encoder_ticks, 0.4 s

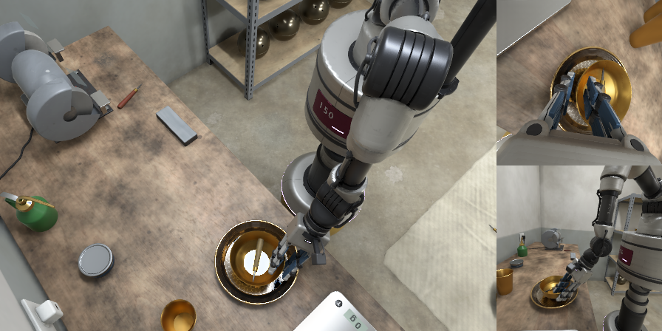R joints -28 64 112 -150 30 -36, 512 188 48, 54 1 -84, 48 -82 30, 26. Torso joints 205. Camera 751 290 974, -34 -35 -87, -76 65 3
1725,2781,3327,336,2391,1634,26,205

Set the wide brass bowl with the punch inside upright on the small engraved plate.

1705,2695,3420,352,2397,1639,55,205
